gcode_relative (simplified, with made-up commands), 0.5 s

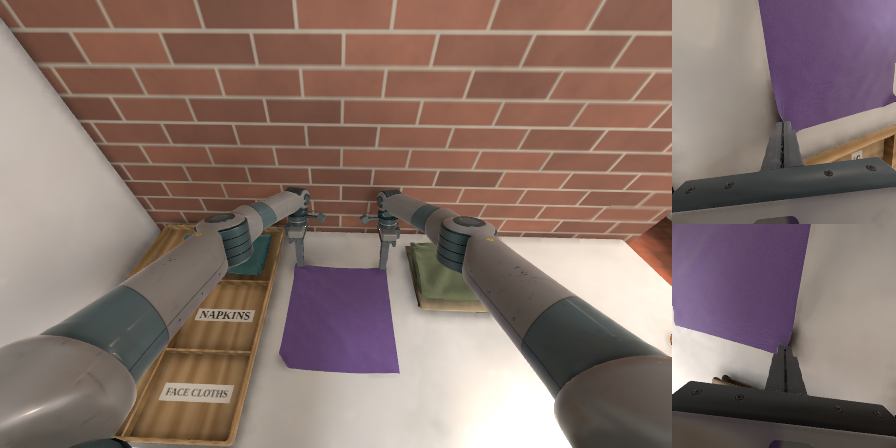R 678 -156 828, -34 0 -94, 94 0 -34, 1. L 680 155 829, -34 0 -94, -94 0 34, 2. Base. Head 2 45. Camera 140 3 1588, 70 2 -71, 3 -100 0

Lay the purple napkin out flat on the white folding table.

T1 G91 G1 X15.3 Y-0.7 Z4.7 A-0.1 B-2.5 C0.0 S36.4
T2 G91 G1 X13.2 Y1.1 Z1.8 A0.1 B-0.6 C0.0 S36.1
